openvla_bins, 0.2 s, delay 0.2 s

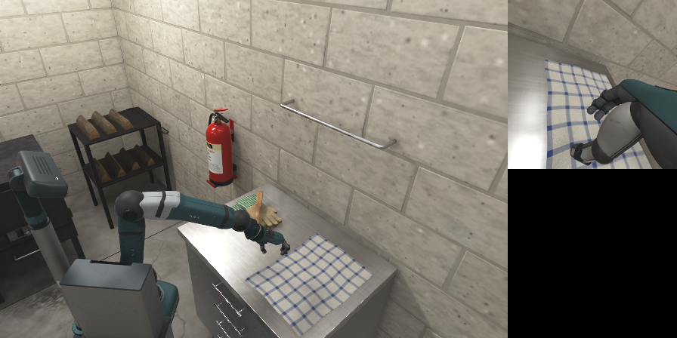R 76 317 1297, 5 74 67, 100 -4 -3, 53, tips 15 13 124, 21 81 126, 4 81 125. Camera 1091, 0 -84 -54

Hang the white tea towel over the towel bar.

132 159 116 118 129 133 142 128 128 128 128 128 128 128 128 128
